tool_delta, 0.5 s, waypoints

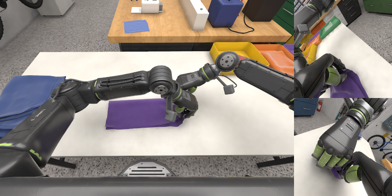R 146 458 320, -11 99 -1, -99 -11 -3, 0, tips 15 44 122, 21 57 126, 4 54 125, -12 50 121, -27 52 109. L 142 457 232, -1 100 0, -100 -1 -4, 1, tips 15 -42 122, 21 -57 125, 4 -58 124, -13 -54 122, -28 -56 109. Base. Head 0 55. Camera 511, 0 82 57, 100 0 0

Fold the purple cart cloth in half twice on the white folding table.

R500534464508500498500t501511496i499489497m500498499r500500500l500500500 L501529463503500499499t502489496i499508497m500503499r500500500l500500500 B500500500
